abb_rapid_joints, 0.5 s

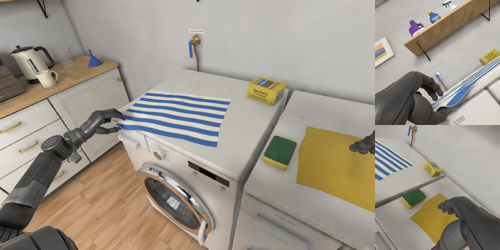R joints 112 47 -80 124 -104 71 -115, 459 -71 144, 2 20 -98, 94 34 9, 96, tips 15 -13 123, 21 106 124, 4 106 126, -13 107 121, -28 101 104. L joints 161 129 -133 77 149 -50 -91, 416 631 11, 83 -17 -53, -52 10 -85, 25, tips 15 -26 124, 24 -67 125, 6 -65 125, -10 -40 66, -22 -39 60. Torso joints 183. Head 36 32. Camera 147 55 426, 59 50 -63, 58 -81 -10
T_ROB_R: MoveAbsJ [112.4,46.8,-80.4,123.7,-103.8,71.2,-115.3], vmax, fine, tool0;
T_ROB_R: g_MoveTo 96.0;
T_ROB_R: Set_thumb [15.1,-12.6,122.9];
T_ROB_R: Set_index [21.1,105.6,124.3];
T_ROB_R: Set_middle [3.9,106.3,125.6];
T_ROB_R: Set_ring [-12.5,107.3,121.3];
T_ROB_R: Set_little [-27.6,101.3,103.9];
T_ROB_L: MoveAbsJ [161.3,129.1,-133.4,76.5,149.3,-50.3,-91.0], vmax, fine, tool0;
T_ROB_L: g_MoveTo 24.7;
T_ROB_L: Set_thumb [15.3,-26.1,124.4];
T_ROB_L: Set_index [23.7,-66.7,125.2];
T_ROB_L: Set_middle [6.0,-65.0,125.1];
T_ROB_L: Set_ring [-9.9,-39.8,65.6];
T_ROB_L: Set_little [-21.6,-39.2,59.9];
Set_torso [182.9];
Set_head [36.3,31.7];

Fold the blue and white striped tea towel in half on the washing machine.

T_ROB_R: Set_thumb [15.3,-12.5,123.0];
T_ROB_R: Set_index [21.0,105.5,124.6];
T_ROB_R: Set_middle [4.0,106.2,125.4];
T_ROB_R: Set_ring [-12.5,107.4,121.3];
T_ROB_R: Set_little [-27.7,103.8,102.5];
T_ROB_L: MoveAbsJ [160.4,129.5,-132.3,76.9,149.2,-50.9,-90.8], vmax, fine, tool0;
T_ROB_L: g_MoveTo 8.9;
T_ROB_L: Set_thumb [15.4,-34.2,124.4];
T_ROB_L: Set_index [23.7,-58.4,125.2];
T_ROB_L: Set_middle [6.0,-55.3,125.2];
T_ROB_L: Set_ring [-10.0,-39.9,65.9];
T_ROB_L: Set_little [-21.4,-39.2,60.0];
Set_head [36.2,31.7];
